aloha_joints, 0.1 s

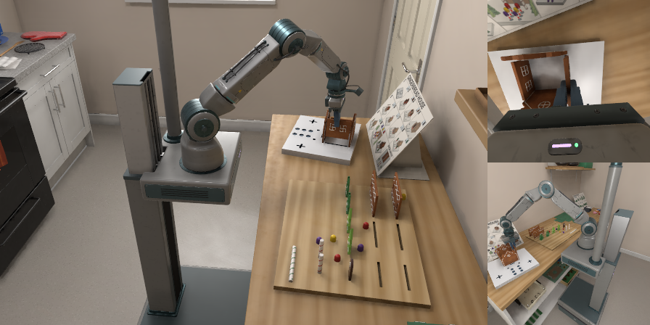R joints -23 47 23 86 -28 49 71, 542 354 128, 10 -3 -99, -23 -97 0, 6. Torso joints 605. Base. Camera 359 -1272 984, -10 83 -55, 99 11 -1
[-0.408, 0.814, 0.396, 1.503, -0.496, 0.861, 1.237, 0.06, 0.605, 0.000, 0.000, 0.000]

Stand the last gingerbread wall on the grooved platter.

[-0.416, 0.837, 0.383, 1.505, -0.504, 0.832, 1.246, 0.04, 0.605, 0.000, 0.000, 0.000]
